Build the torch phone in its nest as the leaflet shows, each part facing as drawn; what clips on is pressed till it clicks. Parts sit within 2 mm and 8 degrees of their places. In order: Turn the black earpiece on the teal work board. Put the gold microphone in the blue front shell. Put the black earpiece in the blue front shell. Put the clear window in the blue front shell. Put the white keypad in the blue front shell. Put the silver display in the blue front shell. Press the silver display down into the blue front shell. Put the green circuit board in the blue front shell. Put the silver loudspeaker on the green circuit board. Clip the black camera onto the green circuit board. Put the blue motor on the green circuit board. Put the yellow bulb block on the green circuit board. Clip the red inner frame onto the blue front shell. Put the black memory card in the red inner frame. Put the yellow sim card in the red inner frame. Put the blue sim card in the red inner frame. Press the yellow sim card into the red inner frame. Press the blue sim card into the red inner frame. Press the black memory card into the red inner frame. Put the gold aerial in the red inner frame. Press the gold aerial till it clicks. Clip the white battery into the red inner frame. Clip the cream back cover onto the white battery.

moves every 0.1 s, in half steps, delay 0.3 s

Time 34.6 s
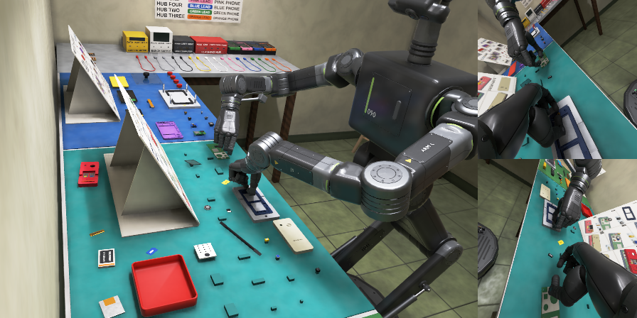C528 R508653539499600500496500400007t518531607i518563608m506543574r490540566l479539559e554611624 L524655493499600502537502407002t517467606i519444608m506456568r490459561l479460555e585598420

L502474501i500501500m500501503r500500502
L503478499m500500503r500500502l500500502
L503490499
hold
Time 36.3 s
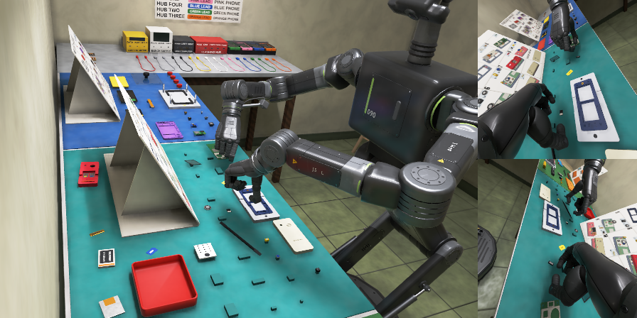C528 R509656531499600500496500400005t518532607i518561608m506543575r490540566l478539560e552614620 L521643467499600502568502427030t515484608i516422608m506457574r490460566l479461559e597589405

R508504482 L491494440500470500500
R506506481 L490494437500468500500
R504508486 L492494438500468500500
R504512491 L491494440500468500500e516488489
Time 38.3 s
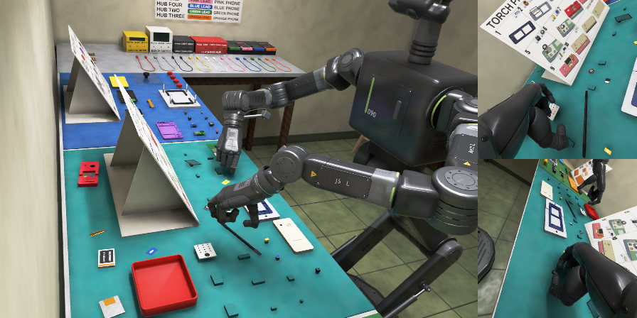C528 R511662525499600500496500400005t518532607i518561608m506543575r490540566l478539560e552619615 L516641436498600501597502477030t516484608i516421608m506457574r490460566l479461559e606586398

hold
hold
R502500501
hold
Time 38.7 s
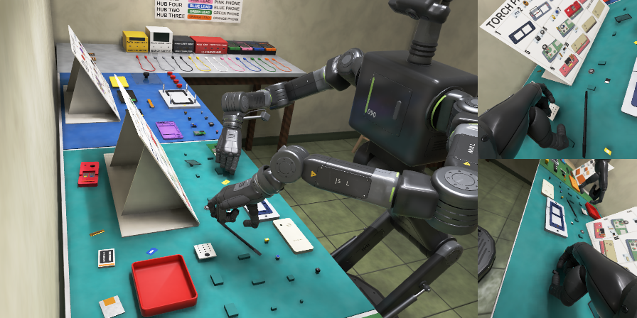C528 R511663525499600501497501400005t518532607i518561608m506543575r490540566l478539560e552619615 L516641436498600501597502477030t516484608i516421608m506457574r490460566l479461559e606586398

hold
hold
Rt500505500i501494500
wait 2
Ri500494499
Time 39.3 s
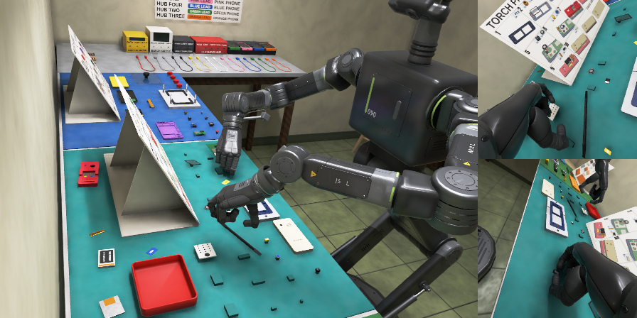C528 R511663525499600501497501400005t518532607i518561608m506543575r490540566l478539560e552619615 L516641436498600501597502477030t516484608i516421608m506457574r490460566l479461559e606586398

hold
Rt500497499i500499499
Rt500500498i500499498m500500498r500500498l501500498
Rm500500497r500500497
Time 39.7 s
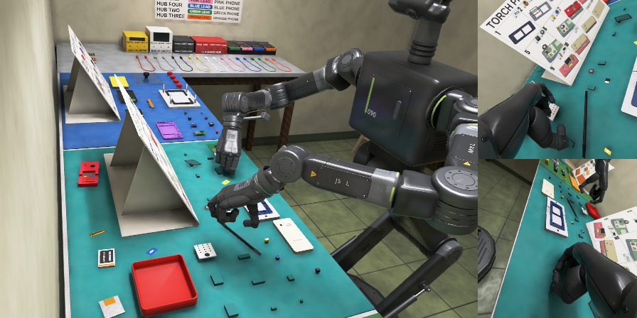C528 R511663525499600501497501400000t518537607i519555608m506543575r490540566l478539560e552619615 L516641436498600501597502477030t516484608i516421608m506457574r490460566l479461559e606586398

Rt500502499i500497499m500500497r500500497l501500497
Rm500500497r500500497
Rm500500497l500500498
Rr500501498l500501498
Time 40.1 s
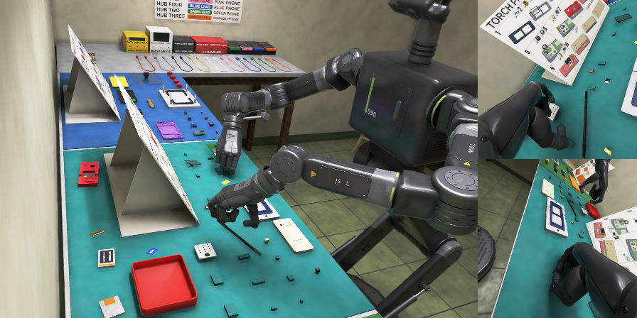C528 R511663525499600501497501400000t518536606i519554607m507543572r490540564l479539558e552619615 L516641436498600501597502477030t516484608i516421608m506457574r490460566l479461559e606586398

Rm500501498r500501498
hold
hold
hold
R500492500
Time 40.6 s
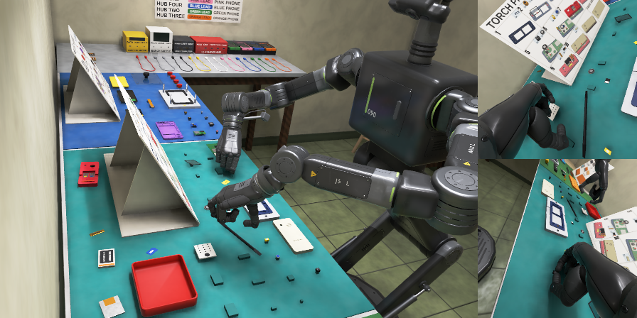C528 R511663525499600501497501400000t518535606i519553608m507544568r490541561l479540555e552619615 L516641436498600501597502477030t516484608i516421608m506457574r490460566l479461559e606586398

R502486501
R502476501
R504472495
R512466477498496499500
R521468457498492499500
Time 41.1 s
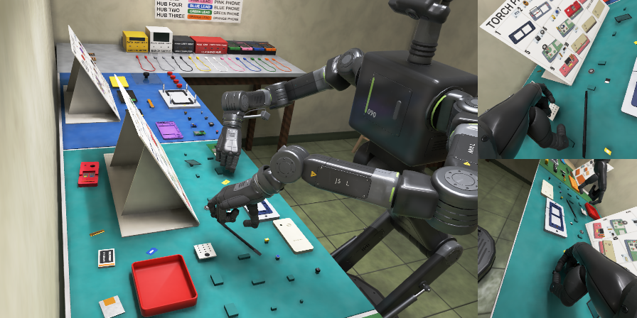C528 R510662525499600501497501400000t518535606i519553608m507544568r490541561l479540555e551619615 L516641436498600501597502477030t516484608i516421608m506457574r490460566l479461559e606586398

R525474443500488500500
R526484439500486500500
R527492438500484500500
R527498438500484500500
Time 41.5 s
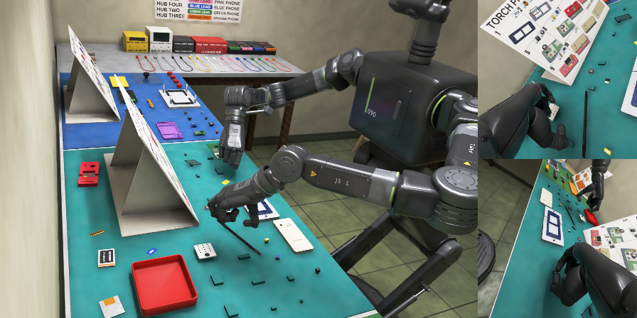C528 R513656519499600500500500400000t518535606i519553608m507544568r490541561l479540555e549618612 L516641436498600501597502477030t516484608i516421608m506457574r490460566l479461559e606586398

R528500436500484500500
R526500435500484500500
R526500435499484502500
R526500435499484502500
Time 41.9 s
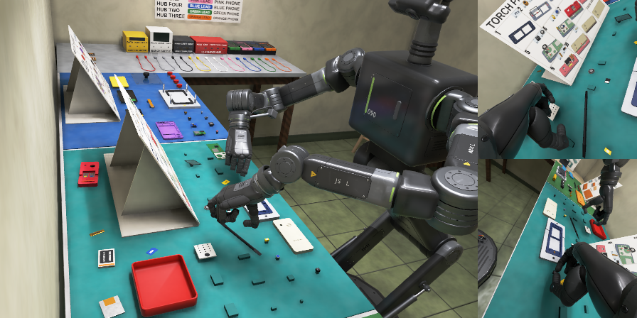C528 R518655508499600500510500400000t518535606i519553608m507544568r490541561l479540555e544621601 L516641436498600501597502477030t516484608i516421608m506457574r490460566l479461559e606586398

R527500438498484499500
R527500438498484499500
R527500438500484500500
R528498436500484500500
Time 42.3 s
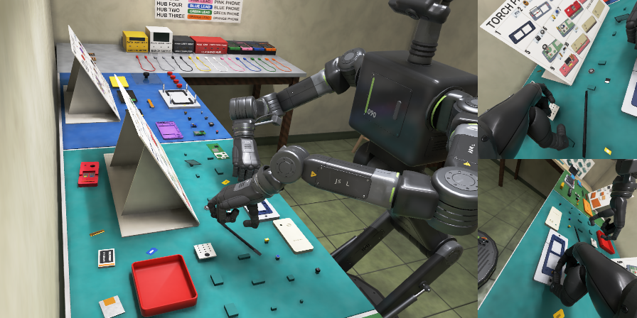C528 R523655493499600500522500403000t518535606i519553608m507544568r490541561l479540555e541623589 L516641436498600501597502477030t516484608i516421608m506457574r490460566l479461559e606586398

R527500438500484500500
R527504438499486502500
R526512439499492502500
R525516448
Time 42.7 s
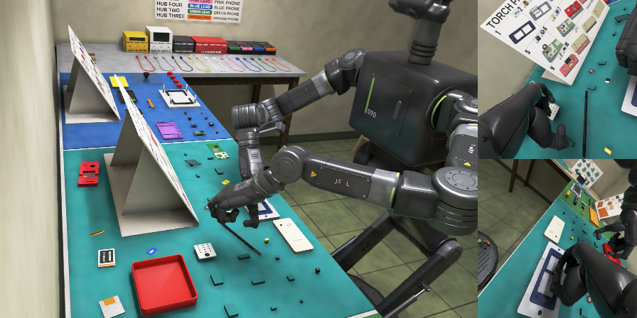C528 R529656480500600500533500406000t518535606i519553608m507544568r490541561l479540555e539624576 L516641436498600501597502477030t516484608i516421608m506457574r490460566l479461559e606586398

R516512468
R507504488
hold
hold
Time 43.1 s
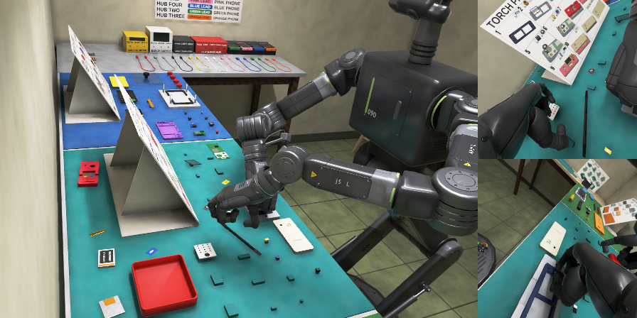C528 R533658469499600500538500408000t518535606i519553608m507544568r490541561l479540555e540624565 L516641436498600501597502477030t516484608i516421608m506457574r490460566l479461559e606586398

hold
hold
R498500504
R498502504
R498504504
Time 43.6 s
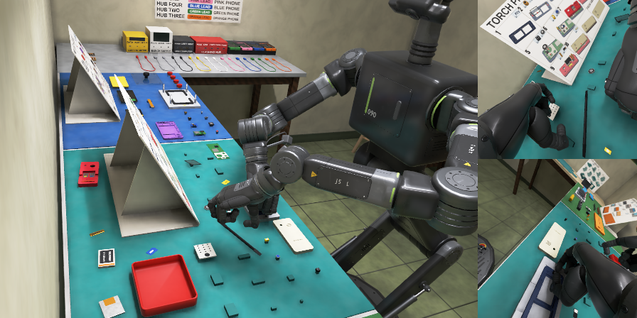C528 R534659468499600500538500408000t518535606i519553608m507544568r490541561l479540555e540624563 L516641436498600501597502477030t516484608i516421608m506457574r490460566l479461559e606586398

R501504503
hold
hold
hold
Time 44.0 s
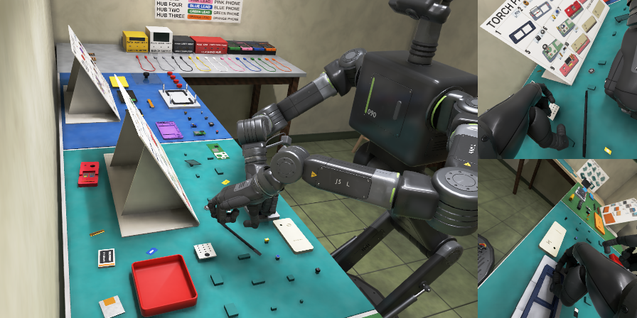C528 R534659468499600500538500408000t518535606i519553608m507544568r490541561l479540555e540625564 L516641436498600501597502477030t516484608i516421608m506457574r490460566l479461559e606586398

R500498500
hold
hold
R502498501
hold
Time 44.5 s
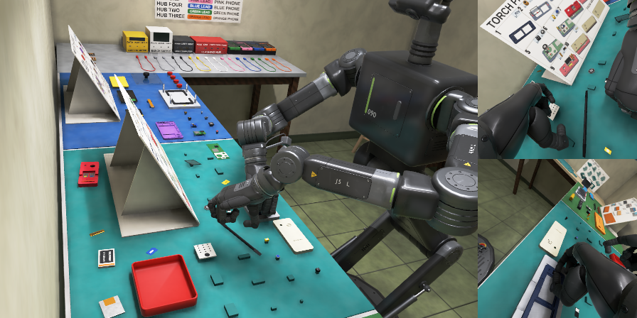C528 R534660468499600500538500408000t518535606i519553608m507544568r490541561l479540555e540625564 L516641436498600501597502477030t516484608i516421608m506457574r490460566l479461559e606586398

hold
hold
hold
R503500503
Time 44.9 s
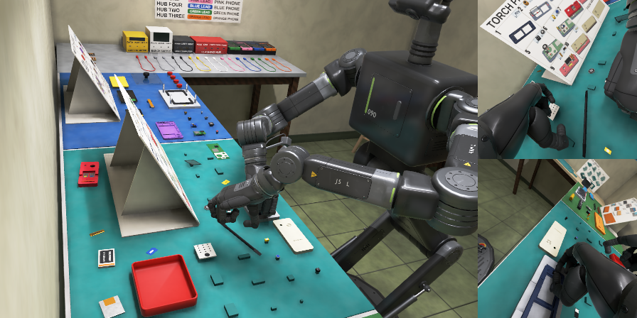C528 R534660467499600500538500408000t518535606i519553608m507544568r490541561l479540555e540625564 L516641436498600501597502477030t516484608i516421608m506457574r490460566l479461559e606586398

hold
hold
R501500503
hold
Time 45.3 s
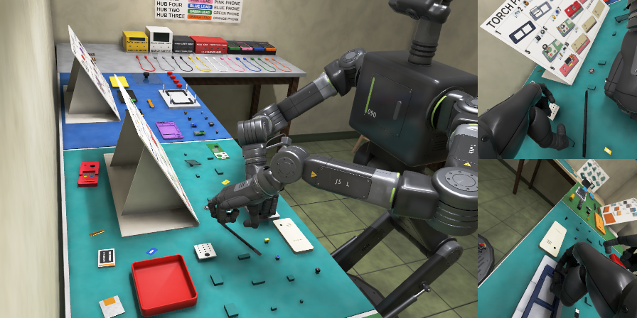C528 R534660468499600500538500408000t518535606i519553608m507544568r490541561l479540555e540625564 L516641436498600501597502477030t516484608i516421608m506457574r490460566l479461559e606586398

hold
hold
hold
Rt500501500i500499500
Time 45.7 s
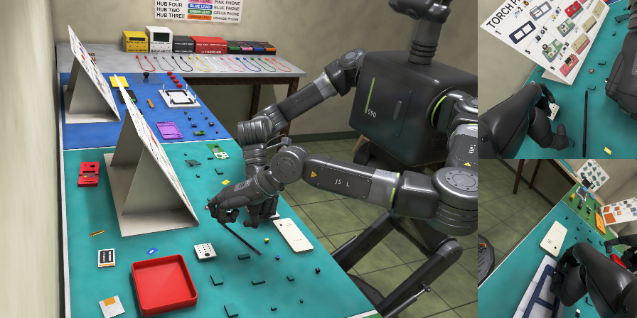C528 R534660468499600500538500408000t518535606i519553607m507544568r490541561l479540555e540625564 L516641436498600501597502477030t516484608i516421608m506457574r490460566l479461559e606586398

Rt500499500i500499500
R500498500i500501500
Rt500498500i500502500
Rt500497500i500504500
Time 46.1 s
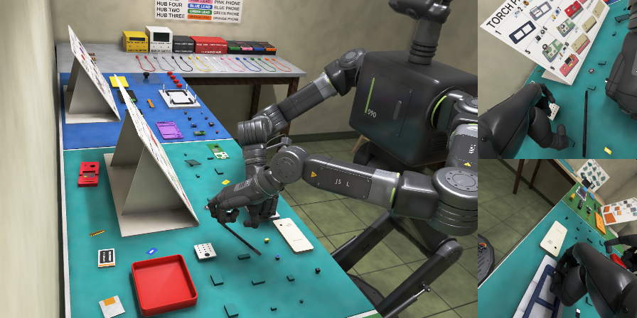C528 R534661468499600500538500408000t518535606i519553608m507544568r490541561l479540555e540625564 L516641436498600501597502477030t516484608i516421608m506457574r490460566l479461559e606586398

Rt500499500i499505500m500500502r500500501l500500501
Rt500501500
Rt500502500m500500502r500500502l500499502
R501496503t500499500i500504500m500500502r500499503l500499503
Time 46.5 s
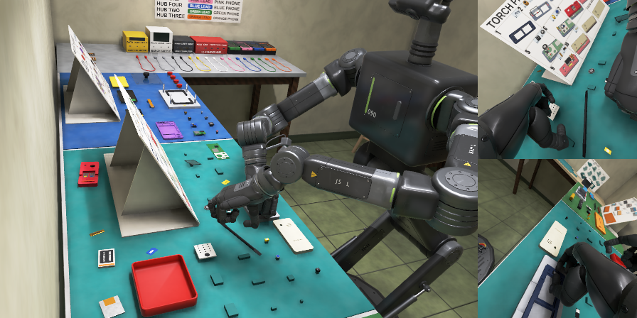C528 R534661467499600500538500408001t518533606i519555608m507544568r490541561l479540555e540625564 L516641436498600501597502477030t516484608i516421608m506457574r490460566l479461559e606586398

R501492503m500500502r500499503
R501484503m499500502r500500502
R501474503m499499503r500500502l500500501
R495468511t500494501i499505500
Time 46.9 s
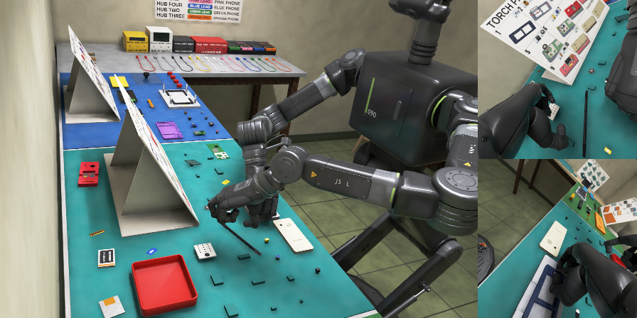C528 R534660467499600500538500408003t518534606i518559608m507544571r490541563l479540557e540625564 L516641436498600501597502477030t516484608i516421608m506457574r490460566l479461559e606586398

R484468526t499492501i498508500
R481474529i499507500
R489486519t499496499
Rt500499499i500501500
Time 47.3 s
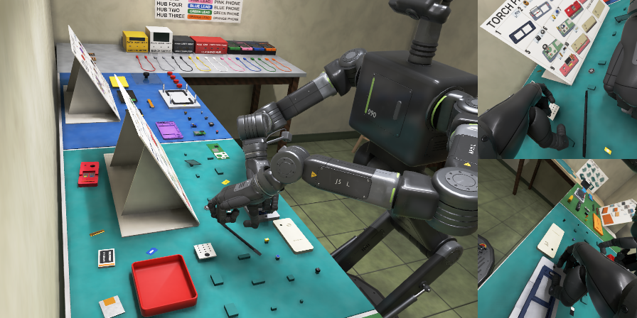C528 R533656469499600500538500407009t518530607i518564608m506543574r490540566l478539559e539624564 L516641436498600501597502477030t516484608i516421608m506457574r490460566l479461559e606586398

hold
R502498501
R498498506t500497500i500503500
R483496525499496502500t499492501i499508500
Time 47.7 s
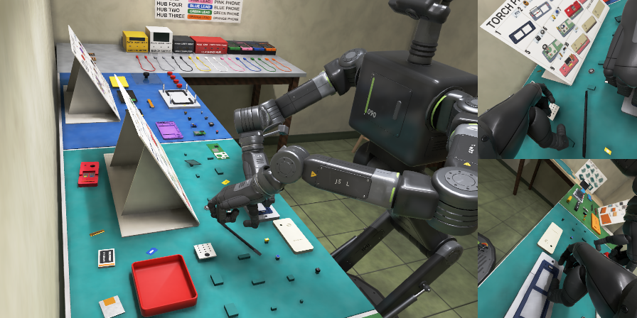C528 R531653472499600500538500408017t517524606i517569608m506543574r490540566l478539559e538622566 L516641436498600501597502477030t516484608i516421608m506457574r490460566l479461559e606586398

R467496547499492502500
R459496559497490503500
R459496561497490503500t500498500
R459496561498490504500
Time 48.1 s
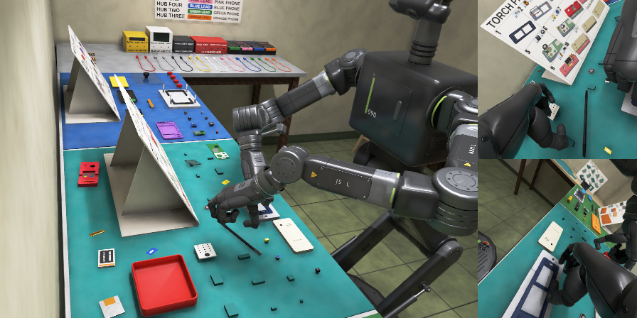C528 R530653473499600499539500408021t517522606i517572608m506543574r490540566l478539559e538622568 L516641436498600501597502477030t516484608i516421608m506457574r490460566l479461559e606586398

R457494560498490504500
R455494559498490504500
R457496560499490502500
R457496560499490502500
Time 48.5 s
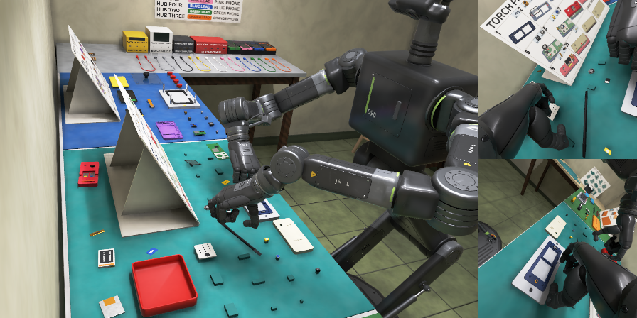C528 R520653486496600497546499411029t516517607i516577608m506543574r490540566l478539559e537620576 L516641436498600501597502477030t516484608i516421608m506457574r490460566l479461559e606586398

R458496558498490504500
R456496557498490506500
R456500555495486507500
R454502556494484508500
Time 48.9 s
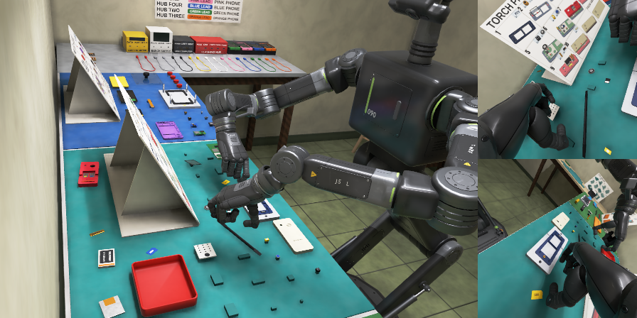C528 R512652496495600496551499414029t516517607i516577608m506543574r490540566l478539559e536618584 L516641436498600501597502477030t516484608i516421608m506457574r490460566l479461559e606586398

R452502556493484510500
R453504554493484510500
R451506553493484510500
R451506553493484510500
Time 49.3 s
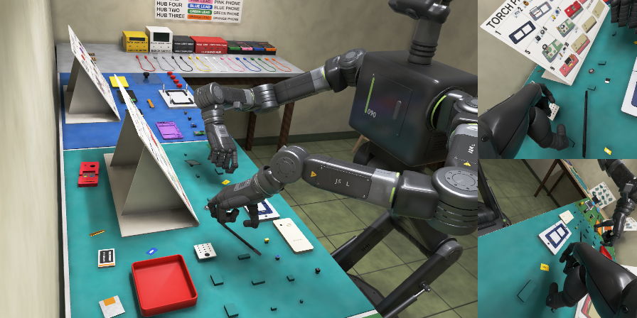C528 R502652509490599491560499420029t516517607i516577608m506543574r490540566l478539559e536615589 L516641436498600501597502477030t516484608i516421608m506457574r490460566l479461559e606586398

R453506554494484508500
R451504553493484510500
R453506549493484510500
R457520534495488507500
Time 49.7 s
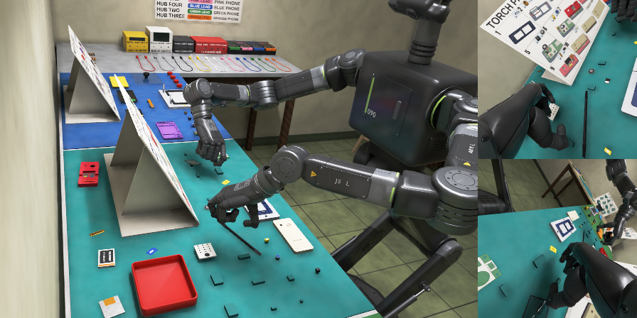C528 R491654519485598485569500427029t516517607i516577608m506543574r490540566l478539559e535613593 L516641436498600501597502477030t516484608i516421608m506457574r490460566l479461559e606586398

R465534520498492504500
R480528507
hold
hold
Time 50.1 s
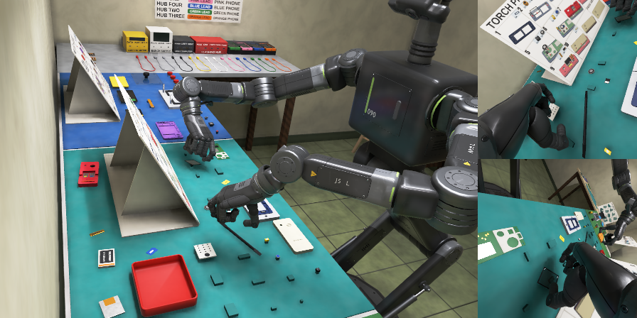C528 R483656527482596480575500434029t516516607i516577608m506543574r490540566l478539559e534611593 L516641436498600501597502477030t516484608i516421608m506457574r490460566l479461559e606586398

hold
hold
R503502499
R503506499
